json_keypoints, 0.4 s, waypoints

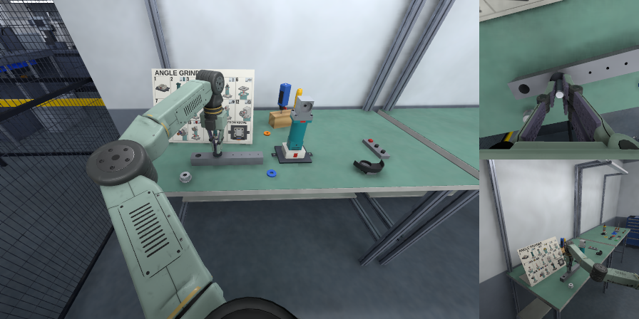R 798 190 80, -1 0 -100, -9 -100 0, 12. Base. Head 9 39. Camera 241 13 481, 77 12 -63, 15 -99 0
{"arm": {"points": [799.0, 189.5, 200.3, 799.8, 205.4, 80.3, 796.9, 173.8, 80.3]}, "base": [0.0, 0.0, 0.000], "head": [0.149, 0.679]}

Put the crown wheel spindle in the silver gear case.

{"arm": {"points": [799.5, 177.4, 238.3, 800.9, 188.2, 118.4, 799.2, 168.3, 118.3]}, "base": [-0.1, 0.4, 0.000]}
